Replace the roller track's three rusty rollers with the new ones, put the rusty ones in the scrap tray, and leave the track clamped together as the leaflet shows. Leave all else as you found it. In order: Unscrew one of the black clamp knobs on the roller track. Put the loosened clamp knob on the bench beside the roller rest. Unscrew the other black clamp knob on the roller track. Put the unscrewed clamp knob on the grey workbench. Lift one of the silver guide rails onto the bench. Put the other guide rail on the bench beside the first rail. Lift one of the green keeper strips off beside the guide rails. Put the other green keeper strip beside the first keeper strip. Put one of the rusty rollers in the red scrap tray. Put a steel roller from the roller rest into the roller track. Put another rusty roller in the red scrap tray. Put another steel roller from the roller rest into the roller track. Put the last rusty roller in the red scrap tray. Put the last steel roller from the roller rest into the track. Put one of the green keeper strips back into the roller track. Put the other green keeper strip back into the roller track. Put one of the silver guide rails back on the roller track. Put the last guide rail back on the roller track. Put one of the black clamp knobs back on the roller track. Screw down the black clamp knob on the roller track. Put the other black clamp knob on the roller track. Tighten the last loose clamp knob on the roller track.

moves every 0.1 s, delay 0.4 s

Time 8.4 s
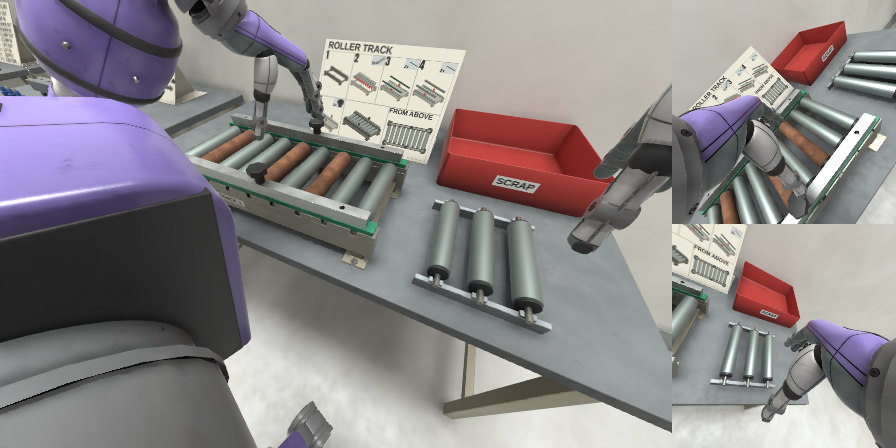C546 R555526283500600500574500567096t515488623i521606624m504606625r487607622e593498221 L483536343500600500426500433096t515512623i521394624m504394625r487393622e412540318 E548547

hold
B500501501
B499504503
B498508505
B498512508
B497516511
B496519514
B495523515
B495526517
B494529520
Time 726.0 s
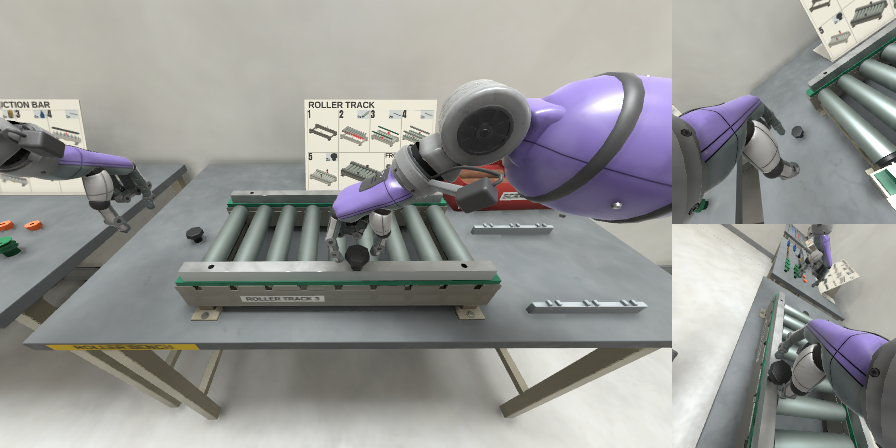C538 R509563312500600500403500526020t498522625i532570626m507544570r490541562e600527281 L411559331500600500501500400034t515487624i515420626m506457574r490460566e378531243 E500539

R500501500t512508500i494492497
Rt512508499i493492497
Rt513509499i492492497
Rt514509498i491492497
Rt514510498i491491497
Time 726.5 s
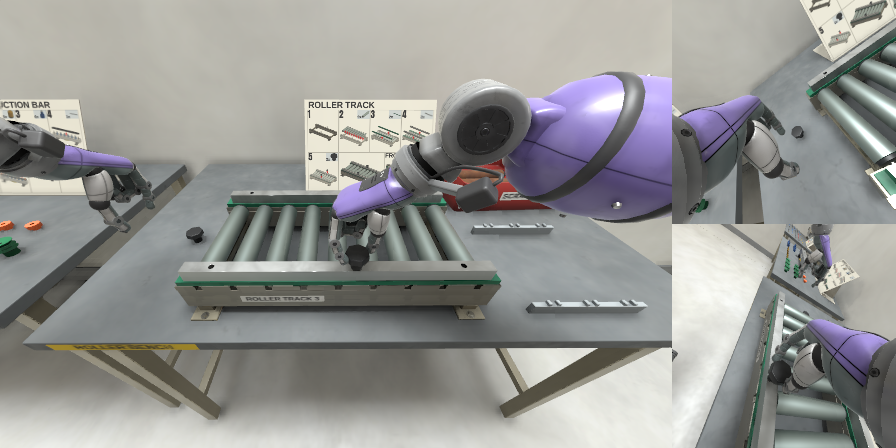C539 R506566310500600500404500527011t498528625i531563625m507544570r490541562e597530277 L408561330500600500500500400034t515487624i515420626m506457574r490460566e374534242 E500539

Rt514512497i492490497
Rt512513497i494489497
Rt506500500i496502500
Rt503498500i498504500
Rt501496500i499506500
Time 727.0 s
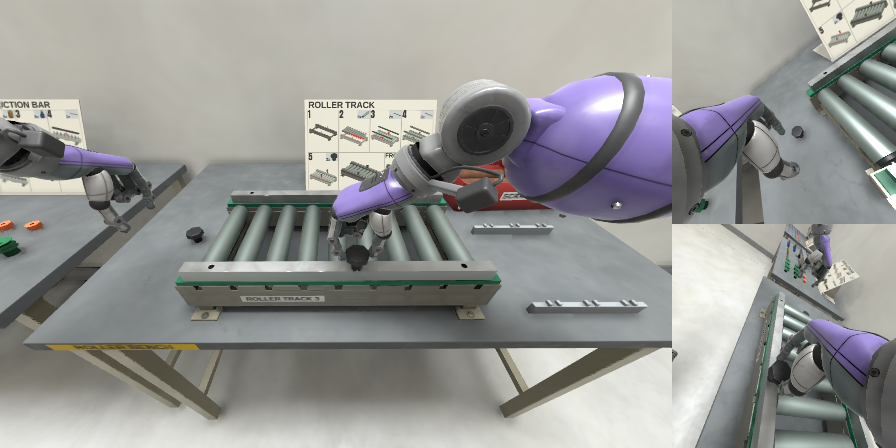C538 R509563312500600500403500526018t506523625i522568626m507544570r490541562e600527281 L411559331500600500501500400034t515487624i515420626m506457574r490460566e378531243 E500539

Rt499497500i502504500
Rt492499500i509501500
Rt485504500i515496500
Rt482508499i517492499
Rt488509499i511491499
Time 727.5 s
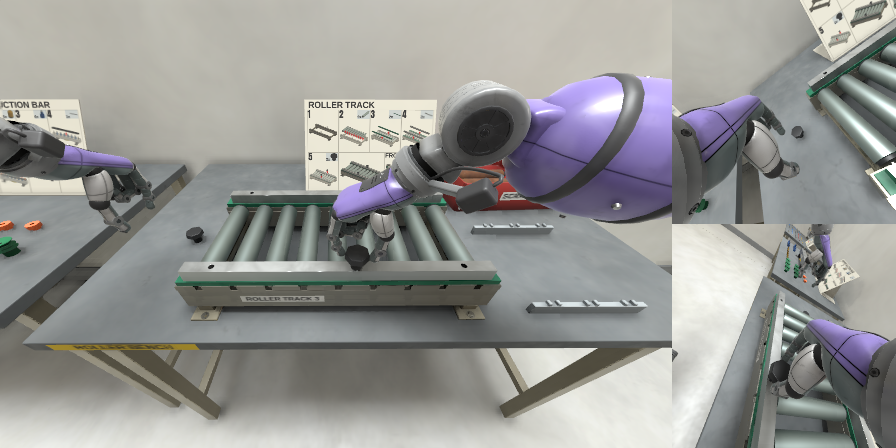C539 R506566310500600500404500527024t514519625i515573626m507544570r490541562e597530277 L408561330500600500500500400034t515487624i515420626m506457574r490460566e374534242 E500539

Rt498511500i503490499
Rt507513500i495488498
Rt510514500i492487498
Rt511509500i493491498
Rt511508500
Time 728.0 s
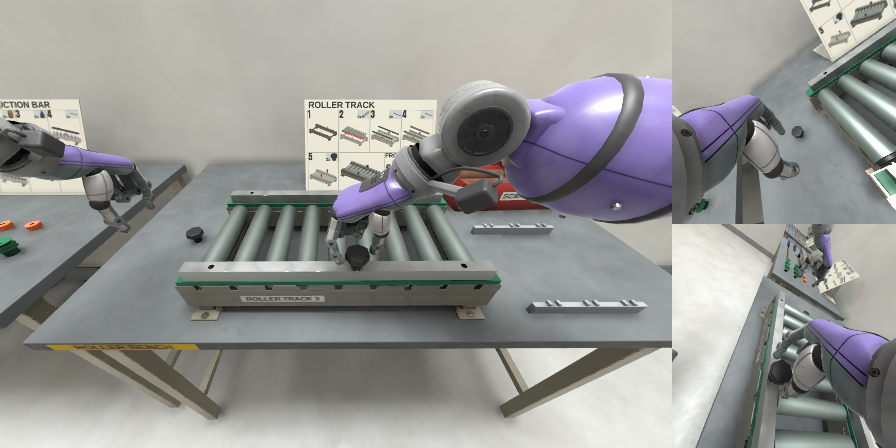C538 R509563312500600500403500526018t496524625i534568625m507544570r490541562e600527281 L411559331500600500501500400034t515487624i515420626m506457574r490460566e378531243 E500539

Rt512507499i493492497
Rt513508499i493492497
Rt514509498i492492496
Rt514509498i492492497
Rt513511497i491491497
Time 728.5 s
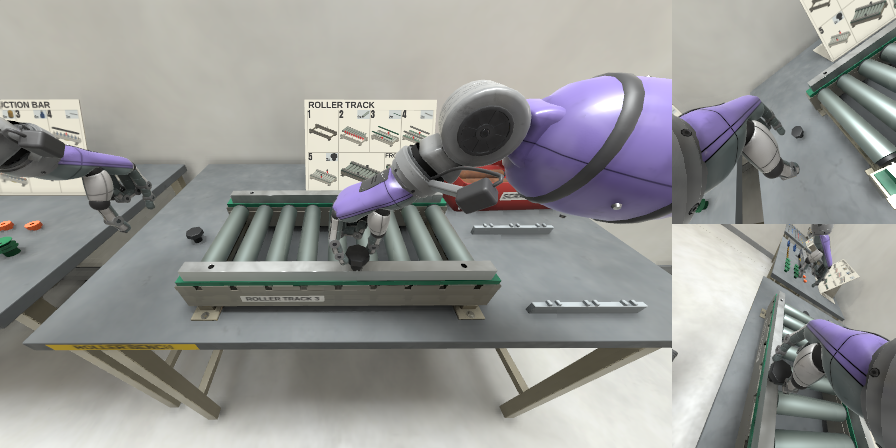C539 R506566310500600500404500527011t498528625i531564625m507544570r490541562e597530277 L408561330500600500500500400034t515487624i515420626m506457574r490460566e374534242 E500539

Rt512512497
Rt510513497i495489497
Rt503498500i497502500
Rt501495500i498505500
Rt499495500i500505500
